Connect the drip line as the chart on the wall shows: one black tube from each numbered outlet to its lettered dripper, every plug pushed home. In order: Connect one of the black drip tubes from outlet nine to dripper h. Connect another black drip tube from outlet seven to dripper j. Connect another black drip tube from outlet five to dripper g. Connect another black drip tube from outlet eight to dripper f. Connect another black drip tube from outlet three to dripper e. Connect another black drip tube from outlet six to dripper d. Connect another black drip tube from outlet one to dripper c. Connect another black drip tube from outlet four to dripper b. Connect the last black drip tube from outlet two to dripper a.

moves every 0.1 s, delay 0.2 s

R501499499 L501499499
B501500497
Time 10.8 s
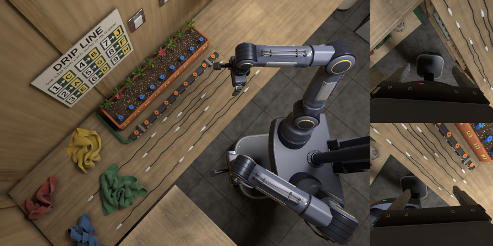C578 R550751350500600500491500600110e629694349 L546766258500600500491500600110e611696215

B504501489
B507502479
B511502468
B515503457
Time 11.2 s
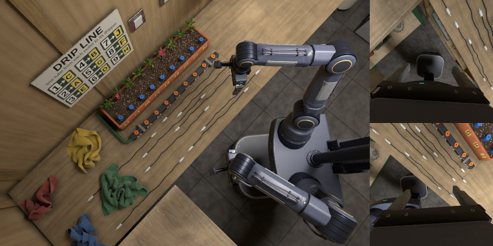C578 R551751352500600500493500600110e629694349 L545766259500600500493500600110e610696216

L501500500 B518504448
B520504439
B523504431
B525504427
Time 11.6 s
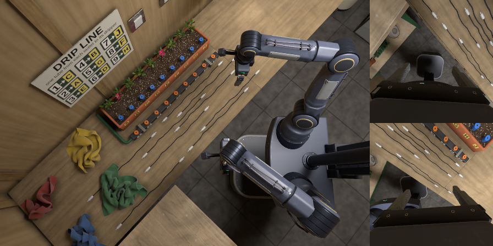C578 R556751364500600500506500600110e632694350 L538766272501600500506500600110e598696220

B526504423
B527505419
B528505416
B528505418
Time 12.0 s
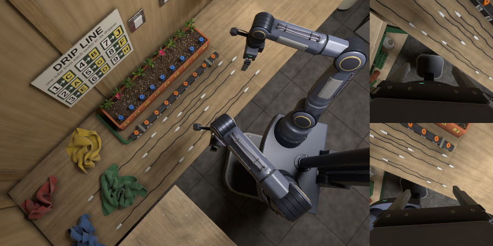C578 R568751381500600500528500596110e640694351 L531766296501600500527500596110e579696231

B528504420
B526504423
B523504430
B522504434
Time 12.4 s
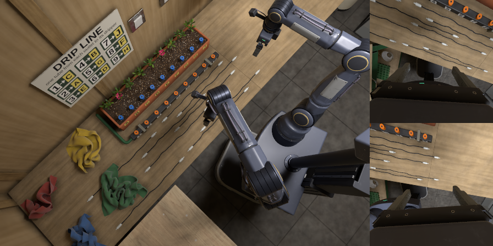C578 R585751396500600500549500587110e648694350 L528766322501600500549500587110e560696248

B520504442
B517503451
B513503462
B509502472
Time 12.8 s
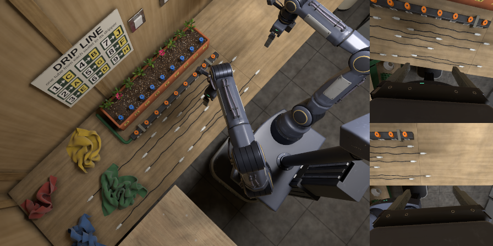C578 R601751405500600500564500576110e654694348 L532766343500600499564500576110e548696265

B505501483
hold
hold
hold
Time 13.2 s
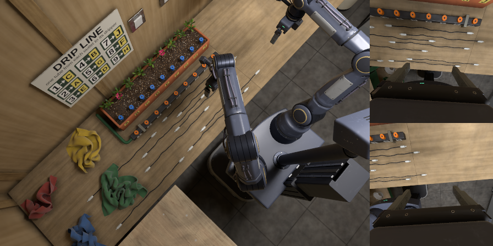C578 R607751407500600500570500572110e657694347 L534766350500600499570500572110e544696273

hold
R496503499500497499497 L496502497499503500497
R492508498500493498490 L491506495498507500491
R486513498500490496500 L485510493496510500500
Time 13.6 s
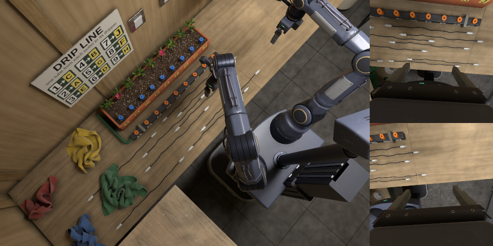C578 R607751407500600500570500572110e657694347 L534766350500600499570500571110e544696273

R482516498501487495500 L482512491495512500485
R480519499501485494500 L479514490494515500500
R480520499500484494488 L478515490494517500489
R480521499500484494500 L477516490494517500500
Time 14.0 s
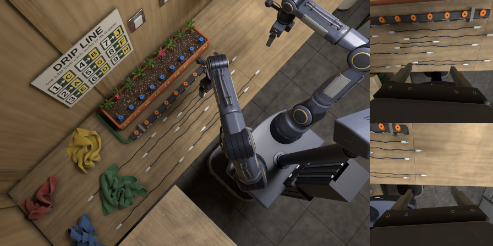C578 R601757407506600501557496582100e654695351 L527771348500600493580504560095e542698275

R479520499500483494493 L477516490494516500493
R478520498501483494500 L478516489494516500500
R477520498501483494494 L477516489494517500494
R478520497500484494500 L477515489494517500500
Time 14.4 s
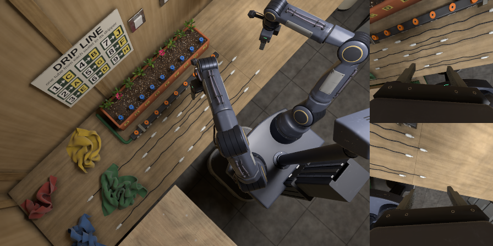C578 R592766407515599503535492593081e648698359 L518778344498599485592508538081e537701278

R478520497500483494493 L477515489493517500493
R479520498500484494500 L478514489494516500500
R479521498501483494494 L478514489494516500493
R479520498501483494500 L478514490494516500500
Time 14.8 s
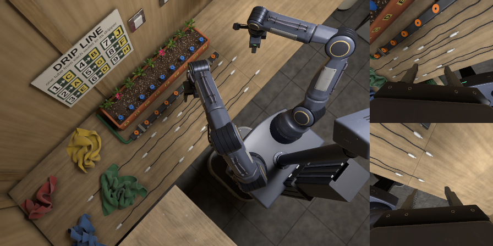C578 R583775407523597508511490599068e639702366 L508784340493597477599510513068e533704281

R479520498500484494493 L477514490494517501494
R478521499500484494500 L476515489494517501500
R478521500501483494493 L476516489494517500493
R478521500501483494500 L477516490494516500500
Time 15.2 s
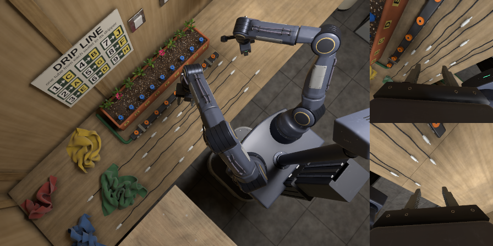C578 R573784407529595514486490598055e629706372 L498791336487595471599510488055e529707283

R478522499500483494493 L477516490494516500493
R478522499500484494500 L477515490494517501500
R479521499501484494494 L477514490494517501494
R479521499501483494500 L477514490494517500500
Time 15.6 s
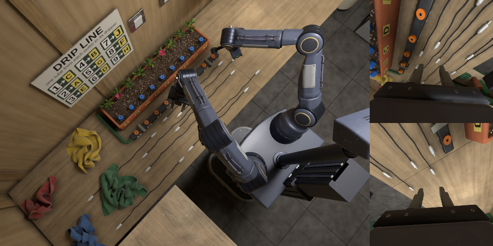C578 R564794407533592522461492592041e618712376 L488798332480592466593508464041e526710284

R480521498500483494494 L477515489493516500494
R481519498500484495500 L479515490494516500500
R482516499500486495497e481517503 L482514491495514500497
R486513499501488496500 L486510492496511500500
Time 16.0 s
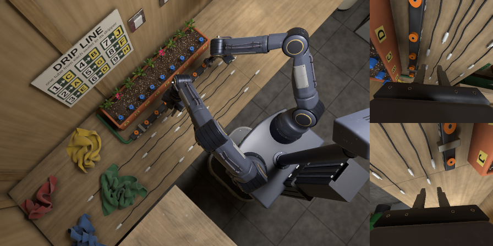C578 R555803407535589530440497580029e607719377 L478804328471588463582503443029e522714285

R490510499500491497500 L490508494497509500500
R495505499 L495503497
L499501498
L500499500500500501500
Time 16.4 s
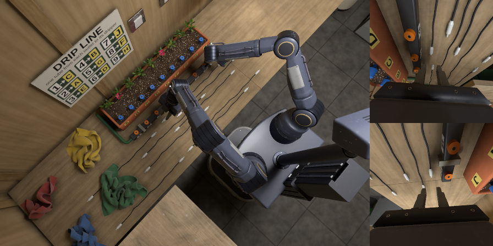C578 R549808406535587536428500570026e601724378 L472808325466587464572499431026e520716285

hold
hold
hold
R502498500 L501499499
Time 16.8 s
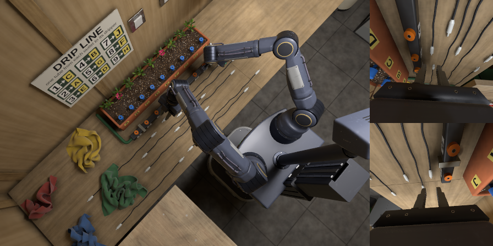C578 R549808406535587536428500570026e600725378 L472808325465586464572500430026e520716285

L502499499
R502499499
hold
hold
hold
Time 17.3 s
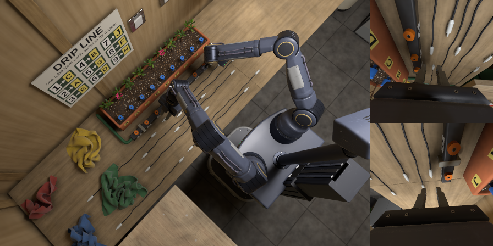C578 R549808406535587536428500570026e600724378 L472808325465586464572500430026e520716285

R500503499 L500503499
R500508499501500500503 L501508499500500500503
R501514499 L501514499
R501517499500499500497 L500518499500500500497
R500520499 L499520499
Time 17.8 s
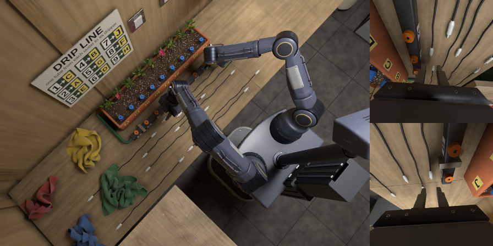C578 R549810406535586536429500570026e600725378 L472811325465586464572500430026e519716286

R499520499500500500496 L500520499500500500493
R500520499 L500520499
R500519499 L500519499
R500515500 L500515500
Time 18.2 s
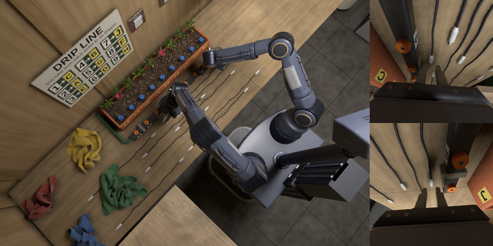C578 R549819406535586536428500570022e597729379 L472819325465586463572500430022e518720289

R501511500 L501511500
hold
R501501499500500501503 L501501499500500500503
hold
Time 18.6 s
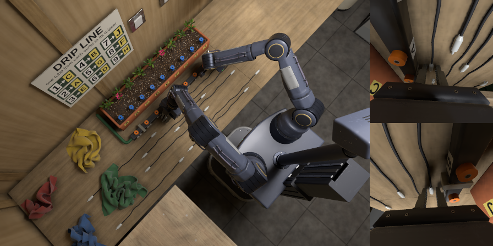C578 R549825406535586536428500570022e595732380 L472825325465586463572499430022e516723291

hold
hold
R501499499500500500503 L501499500501500500496
R501499499500500500496
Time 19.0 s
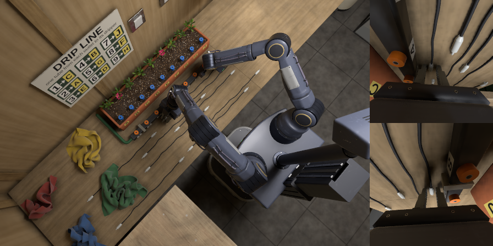C578 R549825406534587536428500570025e595732380 L472826325465586463572499430025e516724292

hold
L501499499500500500506
R501499500500500500506
hold
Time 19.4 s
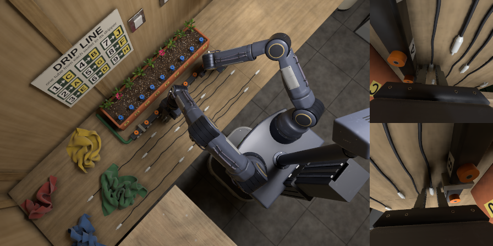C578 R549825406534587536428500570021e595732380 L472826325465587464572500430021e516723291

hold
R501500500 L500500500
R501501501
R502501501500500499500
R502501501 L500499500
hold
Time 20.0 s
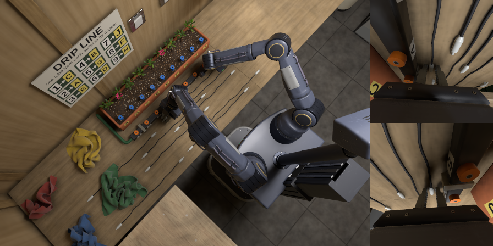C578 R549825406535587536428500570021e595732380 L472826325465587464572500430021e516724291

hold
hold
R501500500500500500479 L501499500500500501479
hold
hold
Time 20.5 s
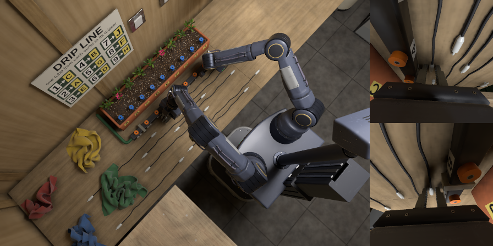C578 R549826407535586536428500570021e595733380 L472826326465587464572500430021e516724291

hold
hold
hold
hold
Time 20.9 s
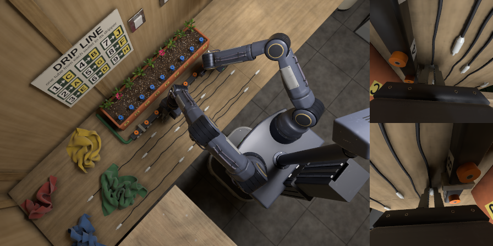C578 R549826407535586536428500570011e595733380 L472826326465586464572500430011e516724292

hold
R501492498500500501500 L503492500500499499500
R501483497500501502500 L505484501501499499500
R501475495500502503500e512487500 L508475503503499499500
R502472494499503505500 L511470504505499498500
